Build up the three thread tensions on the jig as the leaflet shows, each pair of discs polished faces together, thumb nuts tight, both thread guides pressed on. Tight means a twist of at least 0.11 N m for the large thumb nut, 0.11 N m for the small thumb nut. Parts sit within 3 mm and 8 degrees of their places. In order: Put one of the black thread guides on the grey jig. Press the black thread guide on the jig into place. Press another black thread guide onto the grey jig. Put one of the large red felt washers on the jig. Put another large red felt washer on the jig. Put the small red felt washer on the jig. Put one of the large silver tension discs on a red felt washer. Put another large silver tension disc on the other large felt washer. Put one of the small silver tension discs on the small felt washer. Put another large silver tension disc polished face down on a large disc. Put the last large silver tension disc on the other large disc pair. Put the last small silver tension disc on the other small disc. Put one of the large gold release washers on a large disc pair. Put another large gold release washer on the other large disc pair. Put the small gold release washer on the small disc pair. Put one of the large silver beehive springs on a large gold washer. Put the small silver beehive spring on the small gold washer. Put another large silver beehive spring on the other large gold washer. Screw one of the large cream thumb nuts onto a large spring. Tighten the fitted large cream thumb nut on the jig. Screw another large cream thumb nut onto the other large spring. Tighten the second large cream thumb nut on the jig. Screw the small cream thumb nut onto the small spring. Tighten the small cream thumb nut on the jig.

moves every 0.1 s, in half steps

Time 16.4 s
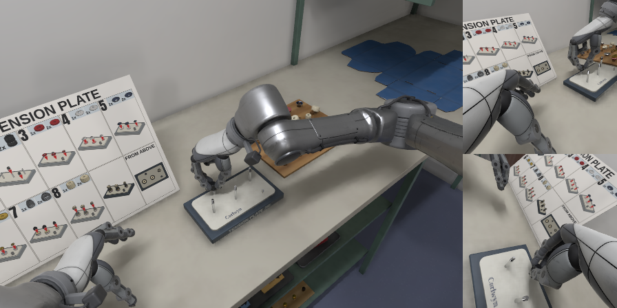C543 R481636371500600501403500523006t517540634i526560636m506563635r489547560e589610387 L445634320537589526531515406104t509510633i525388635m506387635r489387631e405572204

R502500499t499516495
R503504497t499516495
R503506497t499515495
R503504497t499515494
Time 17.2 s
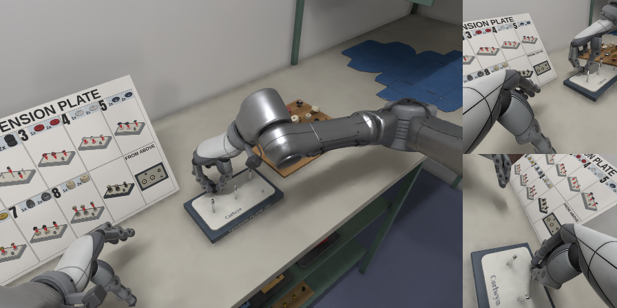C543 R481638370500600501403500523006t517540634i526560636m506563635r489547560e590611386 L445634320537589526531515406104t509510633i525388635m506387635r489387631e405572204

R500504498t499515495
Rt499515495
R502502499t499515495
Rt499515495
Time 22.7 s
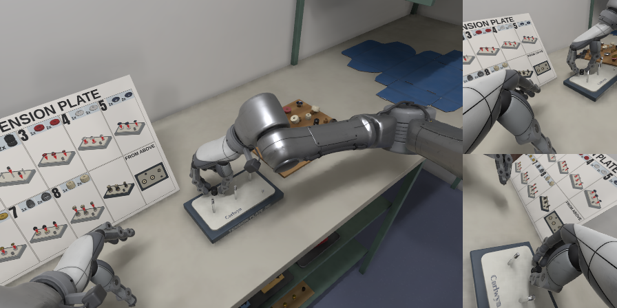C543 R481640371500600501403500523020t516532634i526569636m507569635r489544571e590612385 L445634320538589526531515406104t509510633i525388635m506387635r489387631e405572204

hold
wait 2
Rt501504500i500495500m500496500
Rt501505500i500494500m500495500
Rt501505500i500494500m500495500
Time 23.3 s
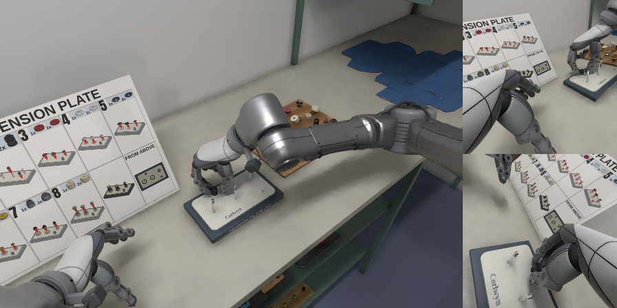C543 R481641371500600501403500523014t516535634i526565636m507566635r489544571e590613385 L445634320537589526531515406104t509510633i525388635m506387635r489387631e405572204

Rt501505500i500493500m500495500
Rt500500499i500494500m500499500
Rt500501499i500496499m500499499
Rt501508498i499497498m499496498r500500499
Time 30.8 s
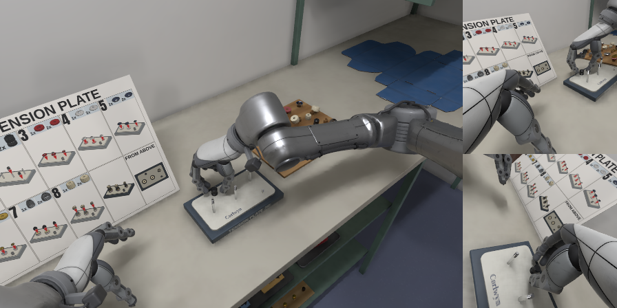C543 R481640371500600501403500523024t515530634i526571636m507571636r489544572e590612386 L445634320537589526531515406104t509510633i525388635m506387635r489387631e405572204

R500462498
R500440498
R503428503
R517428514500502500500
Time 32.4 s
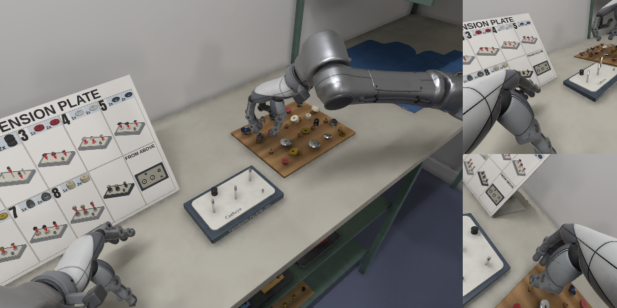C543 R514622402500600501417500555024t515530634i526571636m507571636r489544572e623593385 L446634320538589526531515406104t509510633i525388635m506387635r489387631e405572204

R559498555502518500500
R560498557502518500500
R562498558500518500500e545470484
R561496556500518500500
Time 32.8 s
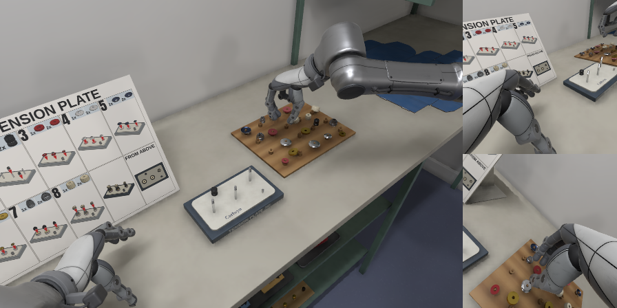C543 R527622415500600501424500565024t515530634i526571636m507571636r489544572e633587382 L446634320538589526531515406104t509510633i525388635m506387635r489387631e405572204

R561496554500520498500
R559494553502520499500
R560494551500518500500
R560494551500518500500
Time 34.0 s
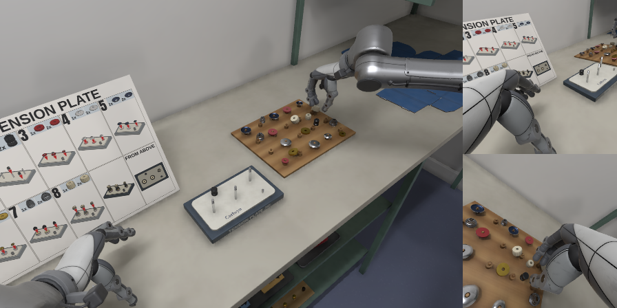C543 R556634442501600500448500585024t515530634i526571636m507571636r489544572e646584374 L446634320537589526531515406104t509510633i525388635m506387635r489387631e405572204

R499532498
R499516496
hold
hold
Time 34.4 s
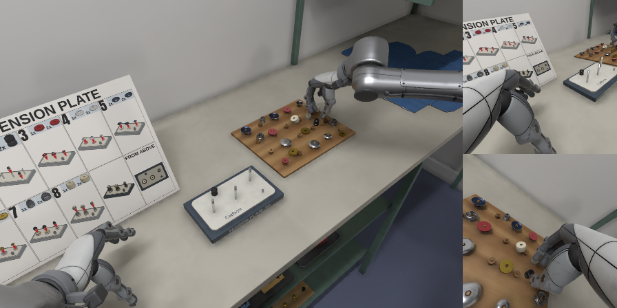C543 R555638442501600500448500585024t515530634i526571636m507571636r489544572e646587374 L446634320537589526531515406104t509510633i525388635m506387635r489387631e405572204

hold
hold
hold
R500496498
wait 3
R500504498
R502510499
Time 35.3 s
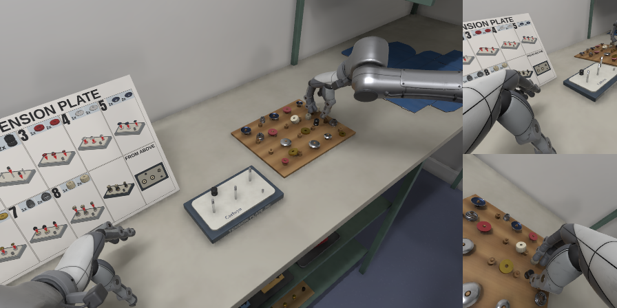C543 R555639442501600501448500585024t515530634i526571636m507571636r489544572e646587374 L446634320537589526531515406104t509510633i525388635m506387635r489387631e405572204

R503518497
R503524495
R503524495
R503520497
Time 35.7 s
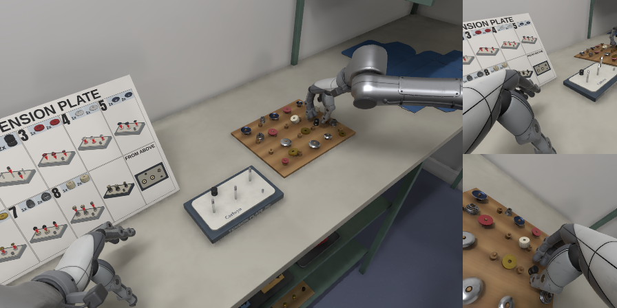C543 R556644441501600501448500585024t515530634i526571636m507571636r489544572e646590373 L446634320537589526531515406104t509510633i525388635m506387635r489387631e405572204

R502514499
R502510499
hold
R501500496
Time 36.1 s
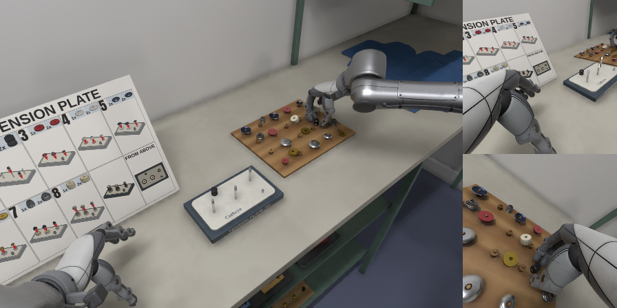C543 R556646441501600501448500585024t515530634i526571636m507571636r489544572e646591373 L446634320537589526531515406104t509510633i525388635m506387635r489387631e405572204

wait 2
Rt500502500i500497500m499497500
Rt501505500i500494500m499494500
Rm500494499
Rt501504500i500494499m500494499
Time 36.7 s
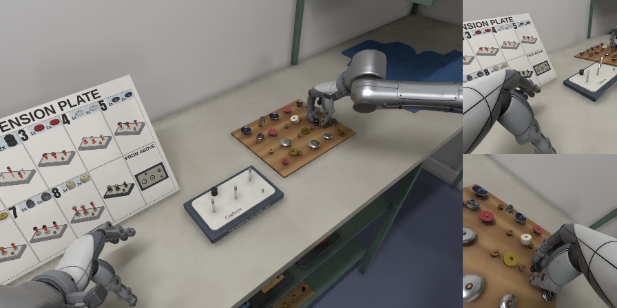C543 R556646441501600501448500585015t516534634i526566636m507566636r489544572e646591373 L446634320537589526531515406104t509510633i525388635m506387635r489387631e405572204

Rt501504500i500494499m500494499
Rt501504500i500494500m500495500
Rt500499500i500498500m500495500
R500498498t500504498i499500499m500499499r500500499
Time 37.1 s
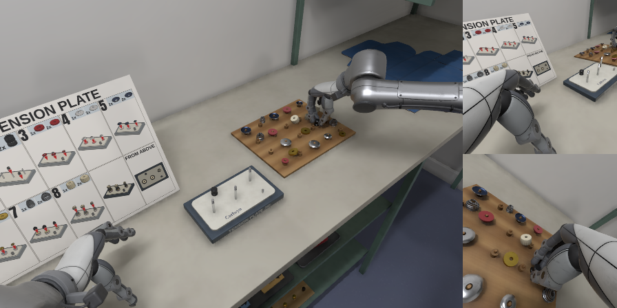C543 R556646441501600501448500585009t516536635i526561636m507561636r489544572e646591373 L446634320537589526531515406104t509510633i525388635m506387635r489387631e405572204

Rt501509497i499498498m500498498r500500497
Rt502515495i498496498m500497497
Rt501513496m499495497r500500497
R500494498t501511497i499494498r500500497
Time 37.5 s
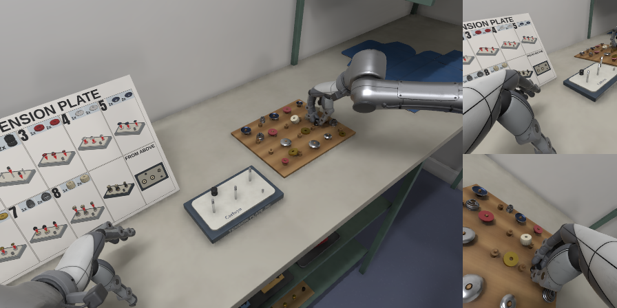C543 R556646441501600501448500585008t517538633i525562635m507562635r489544569e646592373 L446634320537589526531515406104t509510633i525388635m506387635r489387631e405572204

R500482498t500510497r500500497
R501464496t500510497r500500497
R499442496t500510497r500501497
R495426497t500510497r500501497
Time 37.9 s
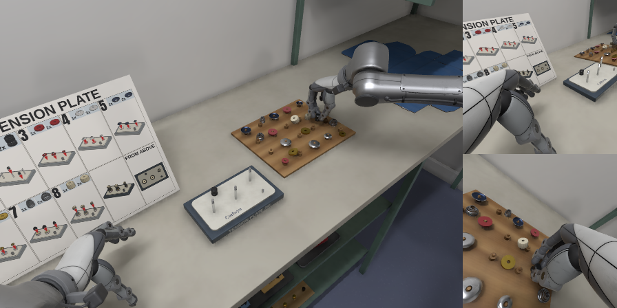C543 R556640441501600501448500585007t517538633i526562635m506561634r489544565e647588373 L446634320537589526531515406104t509510633i525388635m506387635r489387631e405572204

R493420494t500510497r500501497
R492424490t500510497r500501497
R485438476500494500500t500510497
R474456461500486500500t500510497r500501498
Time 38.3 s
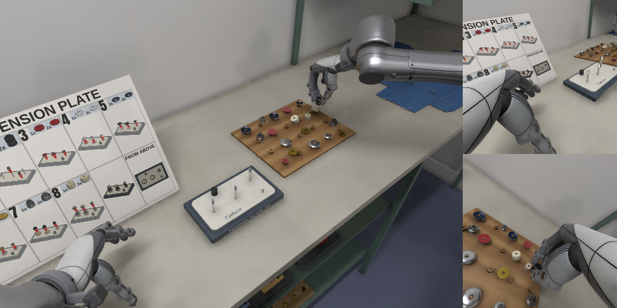C543 R554625439500600501446499584007t517538633i526562635m506561634r489546561e647579374 L446634320537589526531515406104t509510633i525388635m506387635r489387631e405572204

R466478445500482500500t500510497
R460492435500480500500t500510497i498494498
R458498433500478500500t499510497
R458498433498478500500t499510497
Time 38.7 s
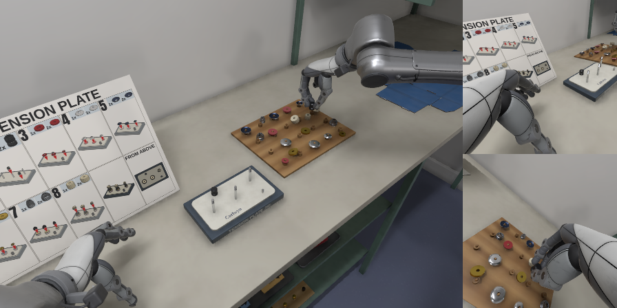C543 R546622427501600502435499576007t517538633i526562635m506561634r489546560e646579375 L446634320537589526531515406104t509510633i525388635m506387635r489387631e405572204

R459498431498478500500t499510497m500495498
R459498429500478500500t499510497
R461496431500478502500t499510497
R460494433498478501500t499510497
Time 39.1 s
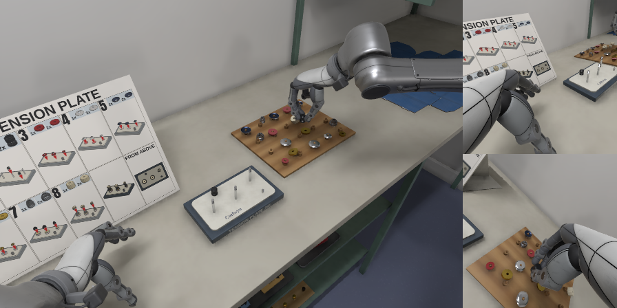C543 R538622415501600502425500566007t517538634i525562635m506561634r489546560e644581376 L446634320537589526531515406104t509510633i525388635m506387635r489387631e405572204

R460496433498480501500t499510497
R459498431500480500500t499510497
R457500430500478500500t499510497
R455500432500478500500t498510497
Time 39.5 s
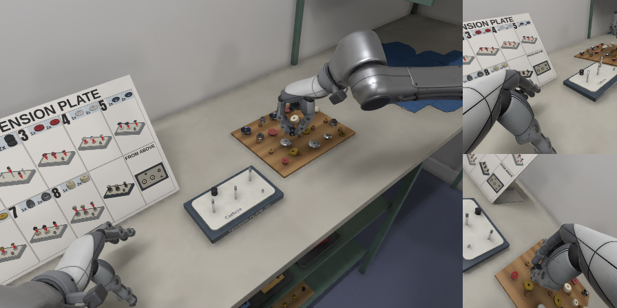C543 R528622399501600502415500553007t517538634i525562635m506561634r489546560e639585379 L446634320537589526531515406104t509510633i525388635m506387635r489387631e405572204

R457498430498478500500t498510497
R459496429498478501500t498510497
R461494431498480501500t498510497m500496499
R462496434500480500500t498510497
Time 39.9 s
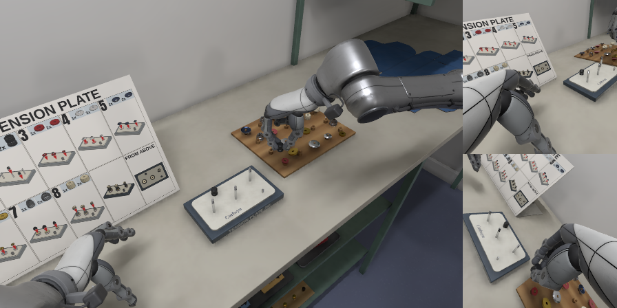C543 R519622385500600501408500539007t517538634i525562635m506561634r489546560e630590383 L446634320537589526531515406104t509510633i525388635m506387635r489387631e405572204

R462500435500478500500t498510497
R461506439500476500500t498510497
R467524449500482502500t498510497m500496498
R474544461498490501500t497510497
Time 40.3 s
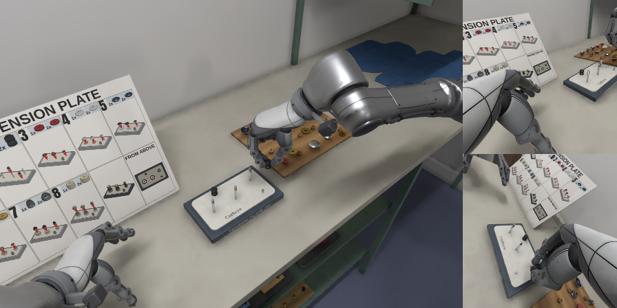C543 R511624373500600502403500525007t517538634i525562635m506561635r489546560e621596386 L445634320537589526531515406104t509510633i525388635m506387635r489387631e405572204

R487556478t497510497
R498556491500498500500t497510497
R503546497t497510497
R504532499t497510497
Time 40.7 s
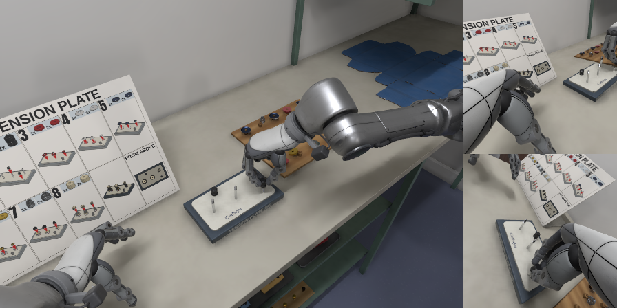C543 R510635371500600501403500523007t517538634i525562635m506561635r489546560e619604383 L446634320537589526531515406104t509510633i525388635m506387635r489387631e405572204

R502514500t497510497
Rt497510497
R500498498t497510497
Rt497510497
Rt496510497
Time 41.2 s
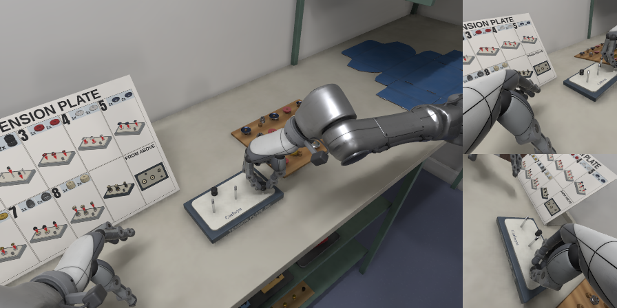C543 R510637371500600501403500523007t517538634i525562635m506561635r489546560e620606383 L445634320537589526531515406104t509510633i525388635m506387635r489387631e405572204

R502500500t496510497
Rt496510497
R500502502t496510497
R500504502t496510497
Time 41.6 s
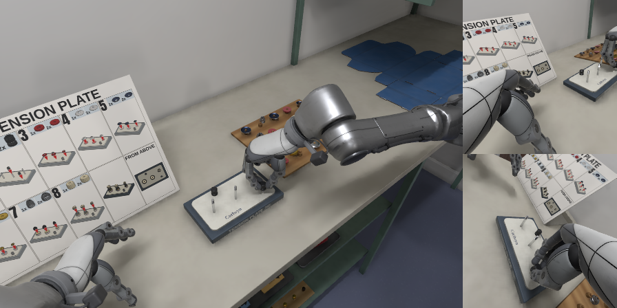C543 R510638371500600501403500523007t516538634i525562635m506561635r489546560e620606382 L446634320537589526531515406104t509510633i525388635m506387635r489387631e405572204

R501506502t496510497
R502506500t496510497
R502506500t496510497
R500504498t495510497
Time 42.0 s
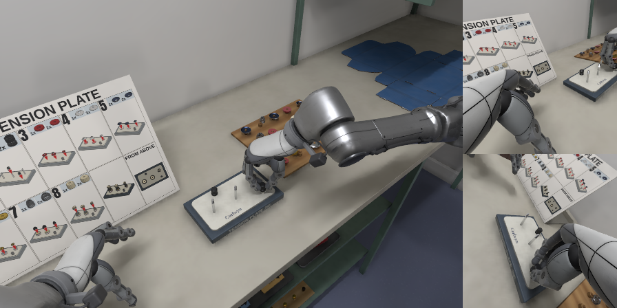C543 R510639372500600501403500523007t516538634i525562635m506561635r489546560e620607382 L446634320537589526531515406104t509510633i525388635m506387635r489387631e405572204

R500504498t495510497
R500506500t495510497
Rt495510496
R502502499t496508497i500496498m500497498
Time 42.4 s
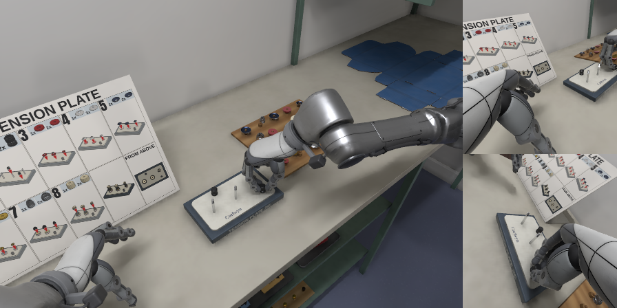C543 R509640372500600501403500523007t516538634i525561635m506561635r489546560e620607382 L446634320537589526531515406104t509510633i525388635m506387635r489387631e405572204

Rt496507498i500497499m500498499
Rt496506498
Rt496506498
Rt496507498
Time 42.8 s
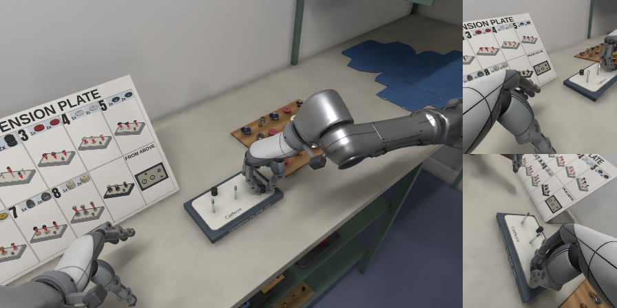C543 R510641372500600501403500523007t516538634i526562635m506561635r489546560e620607382 L445634320537589526531515406104t509510633i525388635m506387635r489387631e405572204

Rt496507498
Rt496507498
Rt496507498
R500500500t496507498
Rt496507498
Rt496507498
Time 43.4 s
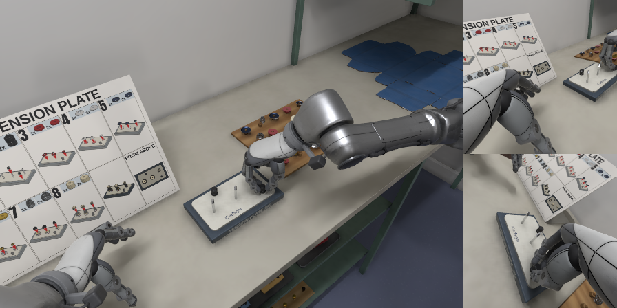C543 R510641372500600501403500523007t516538634i526561635m506561635r489546560e620608382 L446634320537589526531515406104t509510633i525388635m506387635r489387631e405572204

Rt496507498
Rt496507498
R502500499t496508498i499496499m500497499
Rt496509498
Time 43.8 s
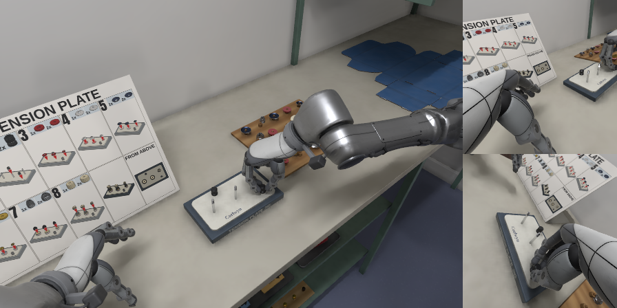C543 R510641372500600501403500523007t516537634i526561635m506561635r489546560e620608382 L446634320537589526531515406104t509510633i525388635m506387635r489387631e405572204

R502502499t496509497m500496498
R502502499t496509497i499495498
R502504499t496509497i499494498m500495498
R500504498t496509497
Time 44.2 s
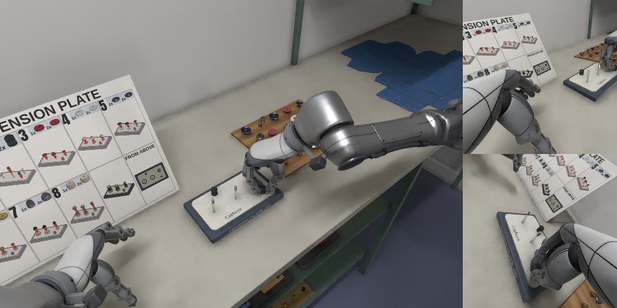C543 R510641372500600501403500523007t516538634i526561635m506561635r489546560e621608381 L445634320537589526531515406104t509510633i525388635m506387635r489387631e405572204

R500504498t496509497m500496499
R500506498t496512497
Rt497514495i498494498m500496498
R502506500t497515495m500495498
Rt497515495
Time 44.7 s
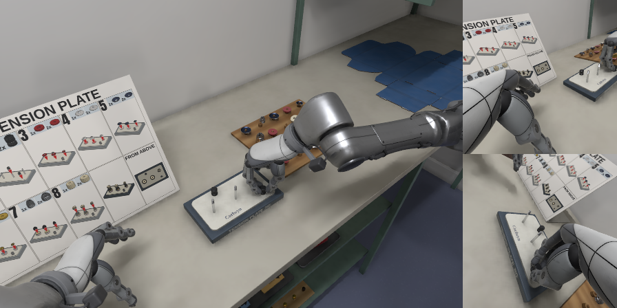C543 R510642371500600501403500523006t516538634i526561635m507560634r489546560e621608381 L446634320537589526531515406104t509510633i525388635m506387635r489387631e405572204

R502506500t497515495
Rt497515495i498493498
Rt497515495
Rt497515495
Rt497515495
Rt496515495
Rt496511497i499495498m500497499
Rt496508498i499496499m500498500
R502504499t497506498i499497499m500499500
R503502497t498505498i499498499r500500501
R503500497t498504499r500499503
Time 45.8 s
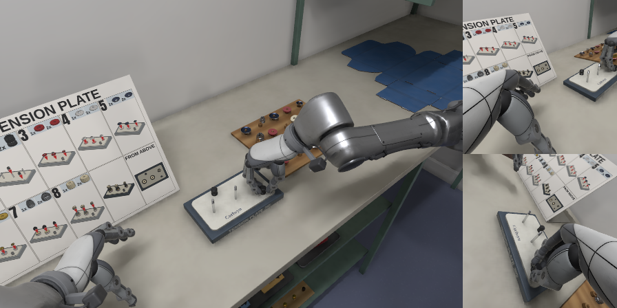C543 R510642371500600501403500523007t516537634i526561635m507561635r489546560e621608381 L445634320538589526531515406104t509510633i525388635m506387635r489387631e405572204

R502498499t498504499i500498499m500499500
R500496498t499503500i500498500r500499504
R500494498t499503500m500499500
R500494500t499503500i499498500r500499503
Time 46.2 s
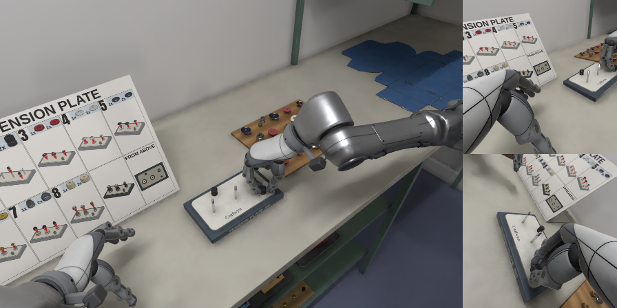C543 R510641371500600501403500523008t516537635i526562636m507561636r489545565e621608381 L445634320537589526531515406104t509510633i525388635m506387635r489387631e405572204

R500494498t499503499
Rt499503499m500499499r500499502
Rt499503499
Rt499503499
Rt499503499i500499499r500500501
Rt499503499m500499500
Rt500502500i500499500
Rt500500501i500500501m500499500r500500499
Rt500499500m500501500
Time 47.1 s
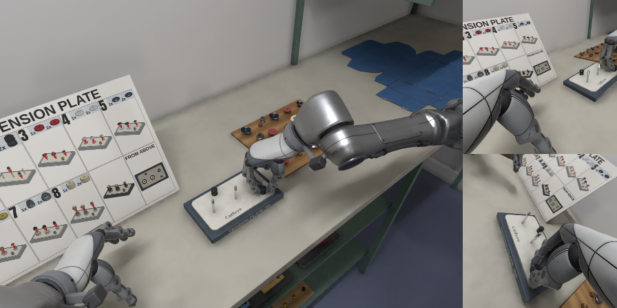C543 R510641371500600501403500523010t516536635i526562636m507561636r489544567e620608381 L446634320537589526531515406104t509510633i525388635m506387635r489387631e405572204

Ri500501500
Rt500499499i500502499m500502499
Rt500498500
Rt499495500i500506500m500505500r500500501
Rt499494500i500508500m500507500r500500502
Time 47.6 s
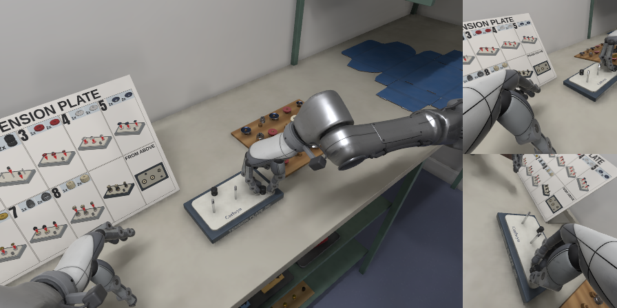C543 R510641371500600501403500523015t516533635i526565636m507564635r489544567e620608382 L445634320537589526531515406104t509510633i525388635m506387635r489387631e405572204

Rt500497499r500500503
Rm500504500r500500503
Rt500501500i500501500
Rr500500502
Ri500499500
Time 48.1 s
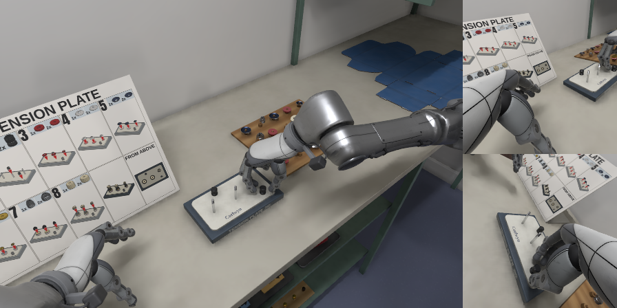C543 R510641371500600501403500523024t515531635i526571636m507571635r489544571e620608382 L445634320537589526531515406104t509510633i525388635m506387635r489387631e405572204

hold
hold
R502482500
R502462500
R503440497
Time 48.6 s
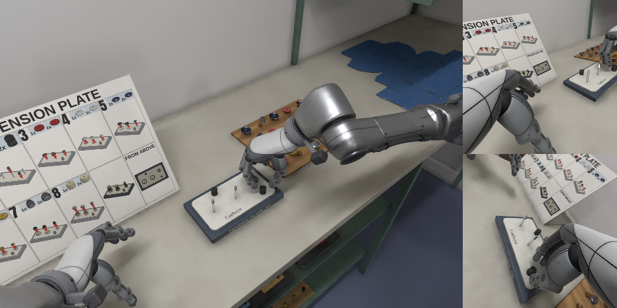C543 R510637372500600501403500523024t515531635i526570636m507571635r489544571e620606383 L446634320537589526531515406104t509510633i525388635m506387635r489387631e405572204

R503428497
R502428509500502500500
R502438525500506500500t500499500i500501500m500501500
R506460534500516500500t499495500i500505500m500505500
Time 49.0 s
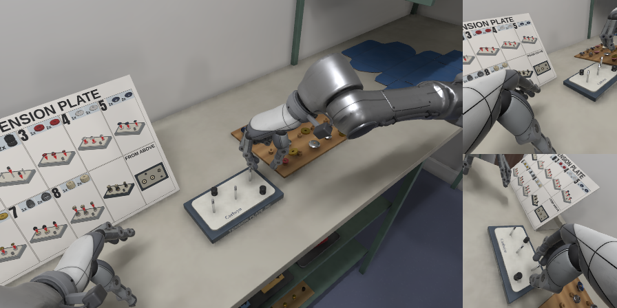C543 R510623375500600501403500526025t515530635i526571636m507571635r489544571e619596386 L445634320537589526531515406104t509510633i525388635m506387635r489387631e405572204

R509480539500526500500t499494500i500507500m500506500
R512496546500530500500
R512500554500532500500
R512500560500532500500
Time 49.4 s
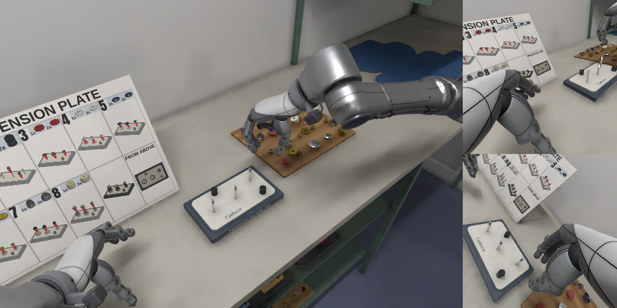C543 R512622385500600501411500546036t514525635i526577636m507577635r489544571e621595386 L446634320537589526531515406104t509510633i525388635m506387635r489387631e405572204

R512500562500532500500
R512498560502530500500
R513496559502530500500
R513496559502532500500
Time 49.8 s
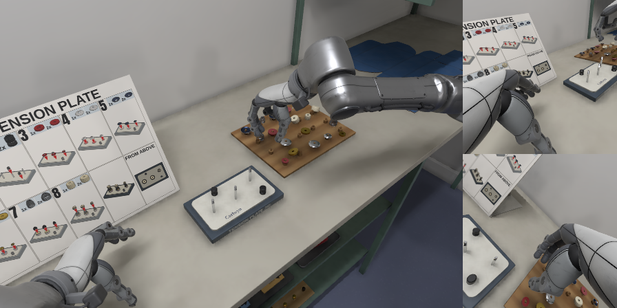C543 R515621398500600500424500565036t514525635i526577636m507577635r489544571e621594386 L446634320537589526531515406104t509510633i525388635m506387635r489387631e405572204

R512498560502532499500
R514496561502532499500
R515496559500532500500
R515496557500532500500
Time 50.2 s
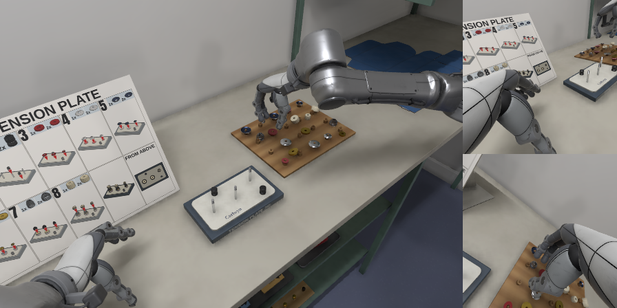C543 R517621411500600500441500581036t514525635i526577636m507577635r489544571e620594386 L445634320537589526531515406104t509510633i525388635m506387635r489387631e405572204

R513496557502530500500
R511496558502530500500
R511498558502532499500
R511500548502532499500
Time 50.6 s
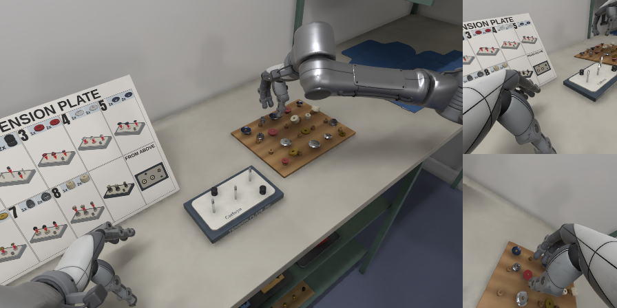C543 R520621423501600500460500592036t514525635i526577636m507577635r489544571e617595387 L446634320537589526531515406104t509510633i525388635m506387635r489387631e405572204

R510508537502530500500
R509530531502520500500e490512500
R509552525
R507562514
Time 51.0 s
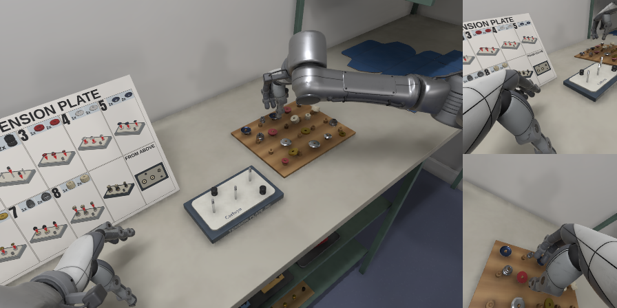C543 R522629430501600500471500596036t514525635i526577636m507577635r489544571e615597387 L445634320537589526531515406104t509510633i525388635m506387635r489387631e405572204

R505560503
R500546498
R499532498
R499516498
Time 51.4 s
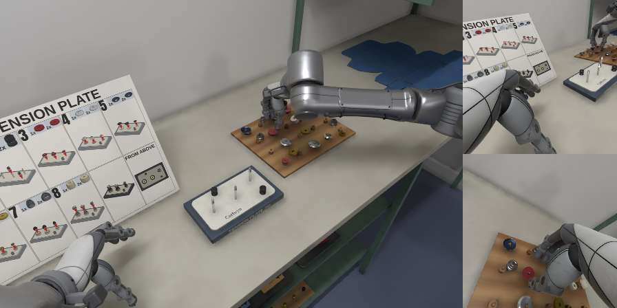C543 R521638430501600501471500596036t514525635i526577636m507577635r489544571e616602385 L446634320537589526531515406104t509510633i525388635m506387635r489387631e405572204

hold
hold
hold
R500504498
R500512498
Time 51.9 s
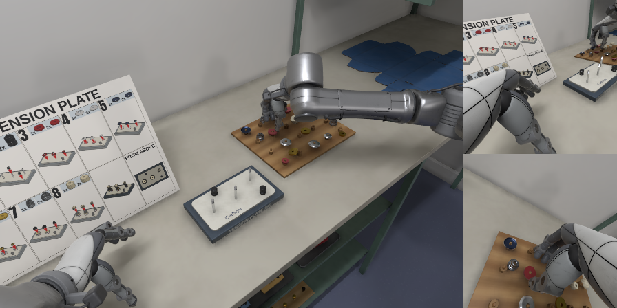C543 R521639430501600501471500596036t514525635i526577636m507577635r489544571e616603385 L446634320537589526531515406104t509510633i525388635m506387635r489387631e405572204

R500520498
R500524498
R500524498
R502520499
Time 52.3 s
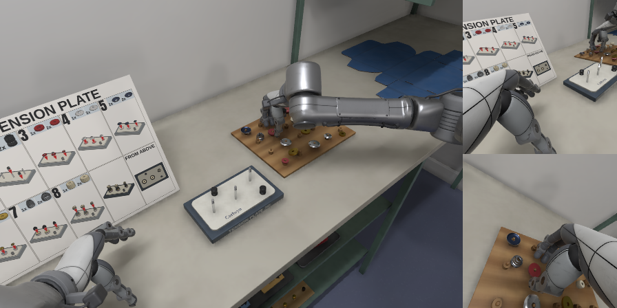C543 R521644430501600501471500596036t514525635i526577636m507577635r489544571e616605384 L446634320537589526531515406104t509510633i525388635m506387635r489387631e405572204

R502514499
R500510498
hold
hold
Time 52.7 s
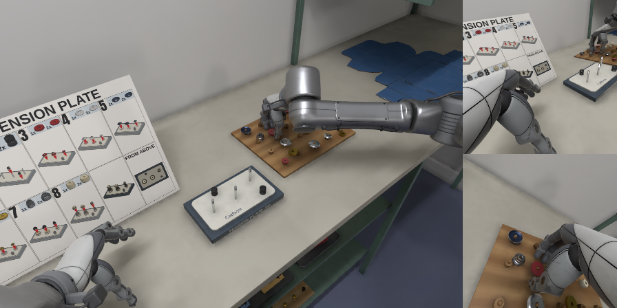C543 R521646430501600501471500596036t514525635i526577636m507577635r489544571e616607384 L446634320537589526531515406104t509510633i525388635m506387635r489387631e405572204

hold
Rt501506500i500496500m500497500
Rt501508500i500495500m500495500
Ri500494500
Rt501506500i500494500m500495500
